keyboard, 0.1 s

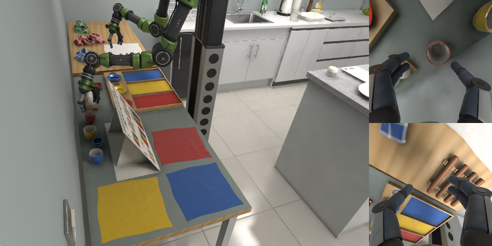R -447 722 1880, 1 100 0, 48 0 88, 70, tips 0 -44 146, 12 43 147, -12 43 147. L -439 787 1167, 0 100 0, -40 0 -91, 83, tips 0 51 146, 12 -49 147, -12 -49 147. Base. Camera 1685, 5 60 80, 100 -8 0

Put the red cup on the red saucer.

R> x1 L> f1 s3 x5 thumb 0 -3 0 index 0 1 0 middle 0 2 0
